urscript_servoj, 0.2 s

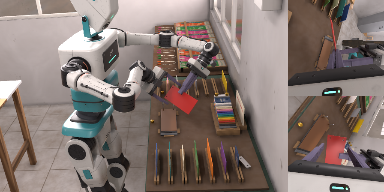R joints 84 29 -91 129 -135 66 -27, 425 55 190, 50 50 -71, 50 50 71, 100. L joints 84 21 -81 55 125 -100 -6, 477 53 199, -50 -50 -71, -50 -50 71, 2. Torso joints 399. Base. Camera 783 -1562 1039, -27 85 -46, 96 26 -7
servoj([1.4651, 0.5044, -1.5839, 2.2483, -2.3623, 1.1567, -0.4674]) # right
rq_move(55) # right
servoj([1.4578, 0.3583, -1.4053, 0.9599, 2.1893, -1.7397, -0.1066]) # left
rq_move(250) # left
set_torso([0.399])
set_base([0.000, 0.000, 0.0000])

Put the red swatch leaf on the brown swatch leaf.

servoj([1.4504, 0.4890, -1.5940, 2.2216, -2.3821, 1.1452, -0.4718]) # right
rq_move(254) # left
set_base([0.000, 0.000, 0.0001])
